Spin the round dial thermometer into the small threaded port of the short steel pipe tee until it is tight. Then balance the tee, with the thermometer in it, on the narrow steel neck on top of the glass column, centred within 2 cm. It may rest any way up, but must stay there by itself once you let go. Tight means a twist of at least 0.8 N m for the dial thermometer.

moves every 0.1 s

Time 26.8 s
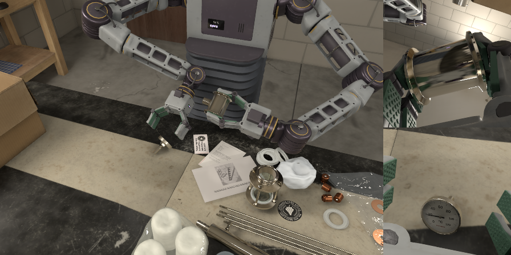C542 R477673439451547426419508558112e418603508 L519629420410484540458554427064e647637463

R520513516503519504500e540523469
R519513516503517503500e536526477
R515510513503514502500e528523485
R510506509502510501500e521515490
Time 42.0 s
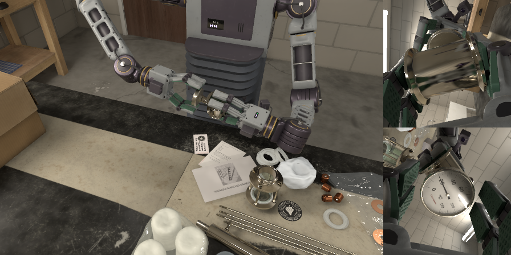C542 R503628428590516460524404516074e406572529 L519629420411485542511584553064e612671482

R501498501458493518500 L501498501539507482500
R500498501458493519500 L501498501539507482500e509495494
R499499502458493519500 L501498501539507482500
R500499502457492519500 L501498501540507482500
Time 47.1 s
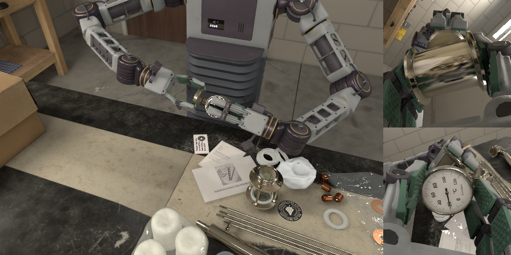C542 R503628427590515459459563434059e400613538 L519629420410483541478437425064e641648468

R501498501542506482500 L499497501459492520500
R501498502542506482500e500482493 L499497501459493520500
R502499502542506482500 L499497501458493519500
R501499502542506482500 L499498501458492520500
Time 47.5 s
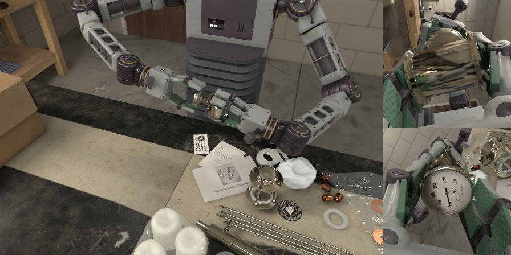C542 R503628427590515459479597488059e399606537 L519629420411482542508403476064e636654471

R501499502542506482500 L499498501459492520500
R502499502542507482500e502481492 L499497500459492519500
R502499502542506482500 L499497500458492519500
R502499502542506482500 L499497501458492520500
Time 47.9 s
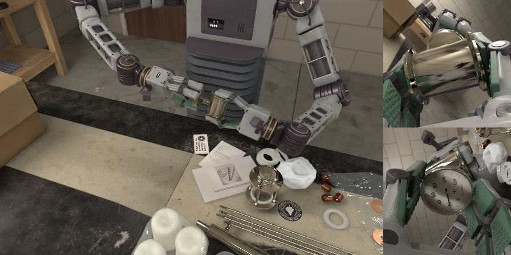C542 R503628427590514459505591542059e399600536 L519629420411482542532410529064e631659474

R502499502542506483500 L499497501459492519500e481513505
R502499502543506483500 L500496501458492519500
R502499502541505483500 L499497501459493519500
R502499502541505483500 L499497501460493519500
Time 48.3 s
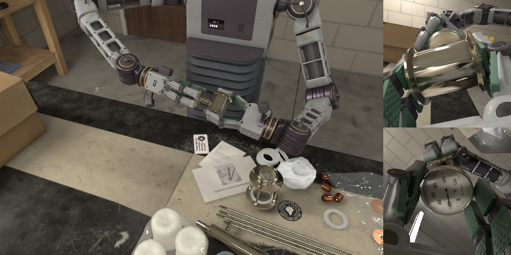C542 R503628427590515458534538586059e400593534 L519629420411483542545463581064e624665477

R502499502540505483500 L499497501460494519500
R502499502540505483500e506478491 L500496501460494518500
R502499502541505482500 L500496502460494519500
R502499502541505482500 L500496502460494519500
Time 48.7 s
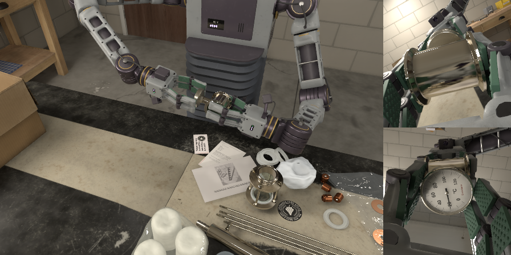C542 R503628427589516458545474586059e401586533 L519629420411485542537526589064e619668479

R502499502540505482500 L499497502460494520500
R502499501539505482500 L499497502461494520500
R502499501538505483500 L499497502462494519500
R502498501539505482500 L499496502462494519500
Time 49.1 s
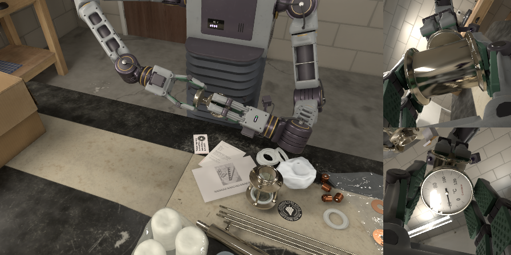C542 R503628428590516459538424552060e403579531 L519629420410486542516577562064e614670481

R502499501540506481500e510482490 L499497502461494520500e481505504
R501499500542507481500 L499497502459493521500
R501499501536505483500e507491492 L499496502463493517500
R502499501528504487500 L499496502471495513500
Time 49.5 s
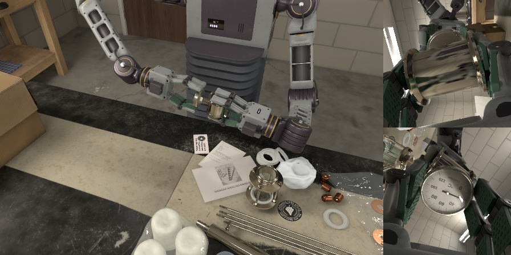C542 R503628428591515460518402505059e406573528 L519629420410486541492598517064e609672483

R502499501518504493500e502499497 L500498502482498509500
R502498501509502497500 L500497502491499505500
L499497502495499502500
hold
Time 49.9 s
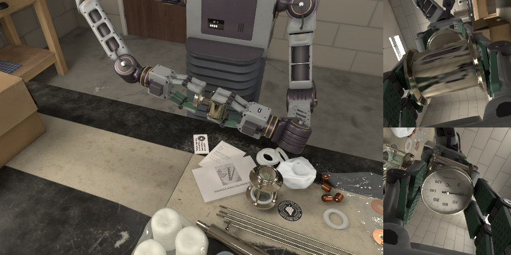C542 R503628428590516459516401497059e406573529 L519629420410485541487599509064e608672484

L499497502496499502521
L500497502
hold
hold
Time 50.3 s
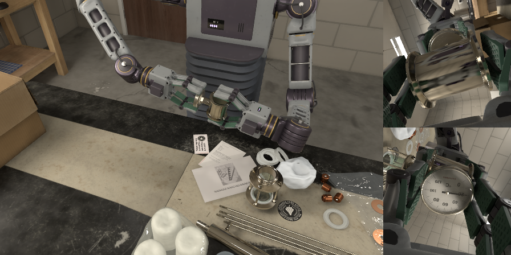C542 R504629427590517459515401492059e406572528 L519629420410485541486599506085e607673484

L501499500
L510501496500500500500
L522502491
L534500491
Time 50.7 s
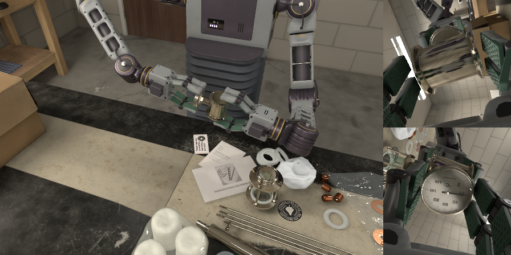C542 R504629427590517459515401493059e406572528 L525630417410485541486599506085e609672483

R501498500 L539494495
R511501493499504498500 L537484506
R523503484498508497500 L530475517e513501507
R527504482497509496500 L521475519
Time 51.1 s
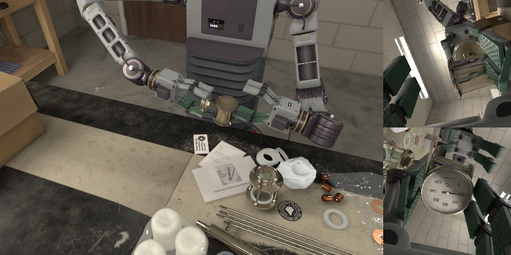C542 R510630423587514453513401493059e406577525 L540623420410485541486599506085e617672485

R522503484497509497500e503533485 L514481516
R518504487498508497500 L511485513
R519503488498508497500 L511485512
R518503489498507497500 L509487510
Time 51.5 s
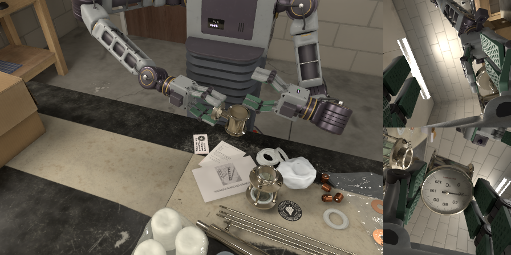C542 R519632416581510443509401495059e407591521 L545617425410485541486599506085e620672488

R514501491498505498500 L506490507
R511500492498504498500 L504494505
R510500493499505498500 L503495505
R511501494499505498500 L502495505
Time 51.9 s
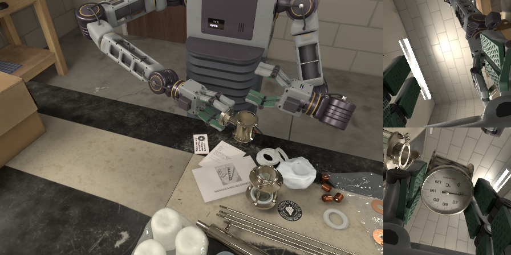C542 R524634412577508437507400495059e409607519 L547615427410485541486599506085e621672489

R510500494498504498500 L502495505
R511500494498504498500 L503495504
R511501494498504498500 L503495504
R512501493498504498500 L502495503
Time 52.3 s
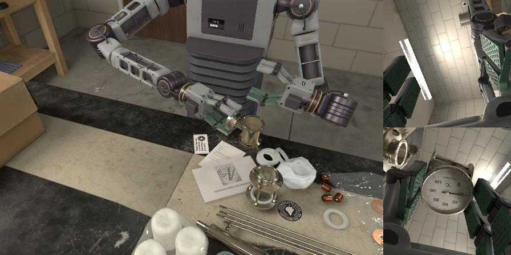C542 R528635409574506433505400496059e415627520 L548613428410485541486599506085e622672489

R512502492498505498500
R513503490498506498500e531548502 L500498502
R514504490498507497500e532541501
R515503491498506497500e532534499
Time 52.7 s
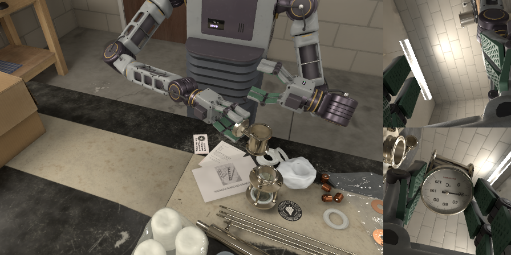C542 R534637404568503427502400498059e427646521 L548613429410485541486599506085e622673489

R515505490498505498500e533529499
R516512487499504499500e531521496
R517517486499502499500e526512492
R515520488
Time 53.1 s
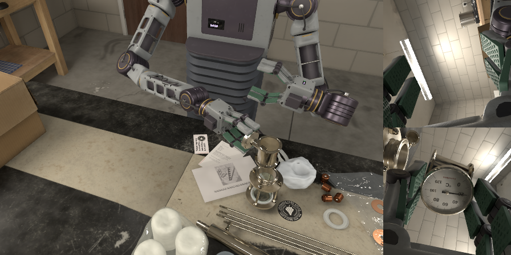C542 R540642399565502424501400498059e439655520 L548613429410485541486599506085e622672489

R510517492
R505507497
hold
hold
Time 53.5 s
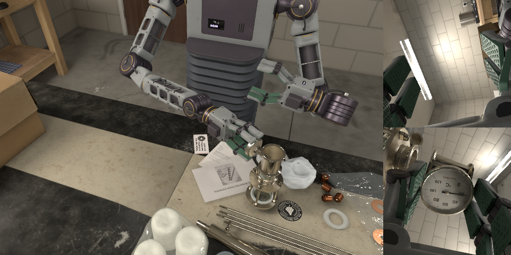C542 R543648396565502424501400499059e442656518 L548613429410485541486599506085e622673489

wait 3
R500497501 L499498501
hold
hold
R500497502
hold
hold
R499504501497500501500
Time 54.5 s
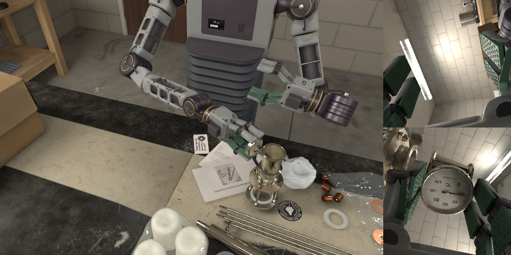C542 R543647396565502424501400499059e443656518 L548613428410485541486599506085e622673489

R499511501496500503500
R499513502496500504500
R499509502497500503500
R500506501498500501500
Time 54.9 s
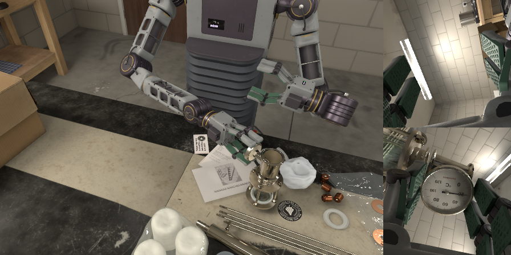C542 R543652396565501424506400503059e443657519 L548613428410485541486599506085e622673489

R500504501
hold
hold
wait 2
R499500502
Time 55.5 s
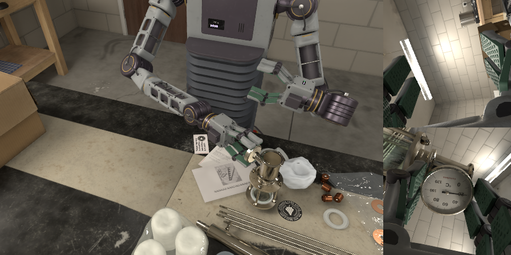C542 R543654396565501424506400504059e443657519 L548613428410485541486599506085e622672489

hold
hold
hold
R499500501500500500526
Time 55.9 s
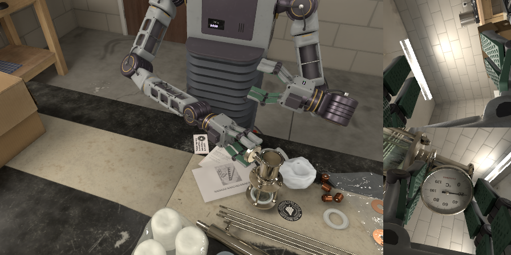C542 R543654396565500424506400505059e443657519 L548613428410485541486599506085e622672489

hold
hold
hold
hold
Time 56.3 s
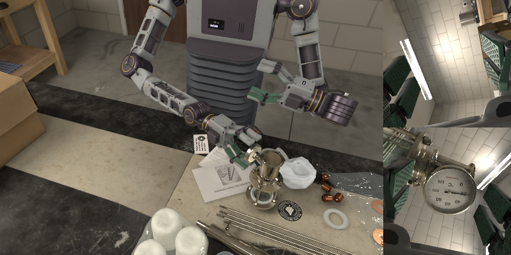C542 R543655396565500424506400504085e443657519 L548613428410485541486599506085e622672489

hold
R495498507 L500499501
R487498517
R478498526
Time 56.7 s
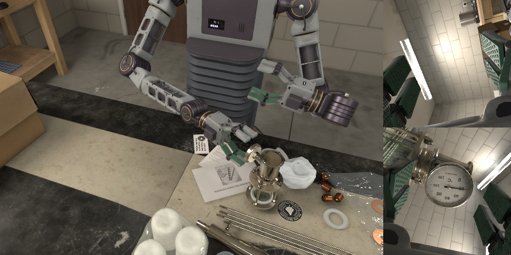C542 R539655400565501424506400504085e440658522 L548613428410485541486599506085e622672489

R473496532
R473489533
R475480531 L499498501
R480475524
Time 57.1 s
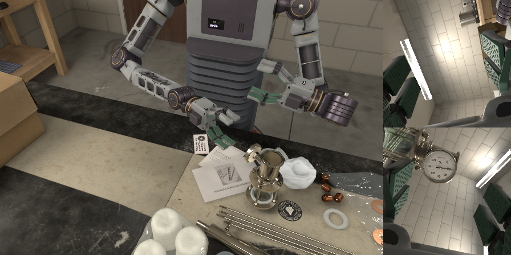C542 R528649413565501424506400504085e429658534 L548613428410485541486599506085e622672489

R486478518
R491484512
hold
hold
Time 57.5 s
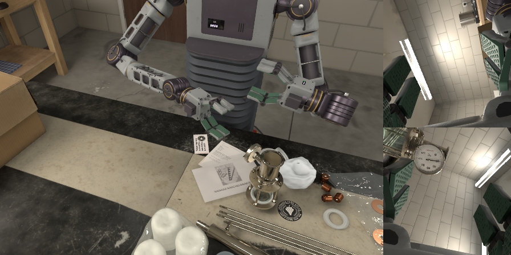C542 R525644417565501424506400504085e424656539 L548613428410485541486599506085e622672489

hold
R500498501
hold
hold
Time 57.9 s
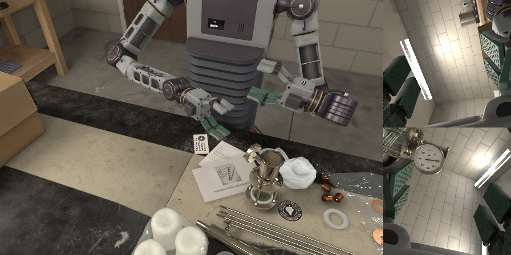C542 R525644417565500424506400504085e424656538 L548613428410485541486599506085e622672489

hold
hold
hold
hold
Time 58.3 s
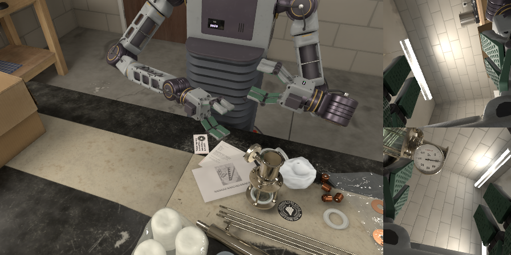C542 R525644417565500424506400504085e424656538 L548613428410485541486599506085e622672489

done
